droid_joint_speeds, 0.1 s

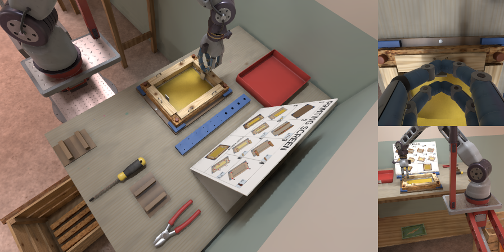R joints -49 38 91 0 50 49, 693 462 907, 0 1 -100, 100 0 0, 0, tips 18 -3 145, 18 6 145, -18 4 146, -18 -5 146. Torso joints 380. Base. Camera 1036 -15 1505, -27 35 -90, 65 75 10

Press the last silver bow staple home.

[0.00, 0.01, 0.00, 0.00, -0.01, 0.00, 1.00, 0.000, 0.000, 0.000, 0.000, 0.000, 0.000, 0.000, 0.000, 0.000, 0.000, 0.000, 0.000, 0.000, 0.000, 0.000, 0.00]
